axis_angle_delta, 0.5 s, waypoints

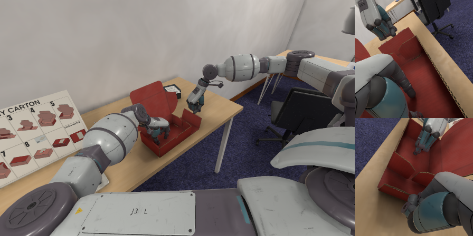R 731 -153 873, 5 -15 -99, 13 98 -14, 0, tips 49 83 119, 30 54 79, 8 50 80. L 685 138 844, 1 -1 -100, -15 99 -1, 17, tips 21 -34 153, 22 -88 155, 9 -55 93. Base. Camera 144 453 1480, 62 -48 -62, -62 -78 -1

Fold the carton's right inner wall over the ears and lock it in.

right position: 0.3 -0.3 -1.2; rotation: -0.92 -0.20 -0.33 1.6; thumb: -0.5 1.4 -0.8; index: -0.1 0.0 -0.2; middle: 0.0 0.0 0.0
left position: 0.0 0.0 -2.5; rotation: -0.06 0.93 -0.35 0.5; gripper: 1.8; thumb: -0.1 0.0 0.0; index: -0.1 -0.2 0.1; middle: 0.0 0.1 -0.1
base: 0.0 0.0 -0.1
